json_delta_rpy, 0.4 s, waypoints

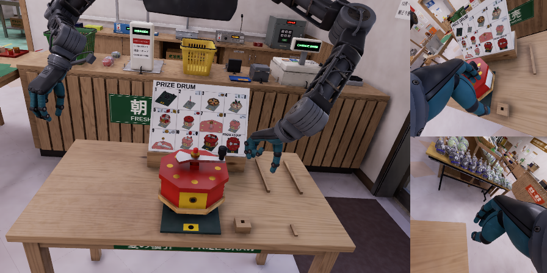R 387 -341 1142, 0 0 -100, 92 -38 0, 22, tips 15 29 124, 24 66 126, 7 65 125, -10 41 66. L 395 291 1075, -1 0 -100, 74 67 -1, 70, tips 15 -4 125, 24 -89 126, 6 -90 125, -10 -40 66. Base. Camera 1110 122 1516, -88 -1 -47, -7 99 10

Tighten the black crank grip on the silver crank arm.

{"right": {"position": {"x": 0.1, "y": -0.1, "z": 0.2}, "thumb": {"thumb_x": 0.0, "thumb_y": 0.1, "thumb_z": 0.0}, "index": {"index_x": 0.0, "index_y": 0.1, "index_z": 0.0}, "middle": {"middle_x": 0.0, "middle_y": 0.1, "middle_z": 0.0}, "ring": {"ring_x": 0.0, "ring_y": -0.8, "ring_z": -0.4}}, "left": {"position": {"x": 53.3, "y": 53.6, "z": -35.0}, "rotation": {"roll": 0.3, "pitch": -0.3, "yaw": 27.8}, "thumb": {"thumb_x": 0.2, "thumb_y": -0.6, "thumb_z": 0.0}, "index": {"index_x": 0.0, "index_y": -0.2, "index_z": 0.0}, "middle": {"middle_x": 0.0, "middle_y": -0.2, "middle_z": 0.0}, "ring": {"ring_x": 0.0, "ring_y": 0.0, "ring_z": -0.5}}}
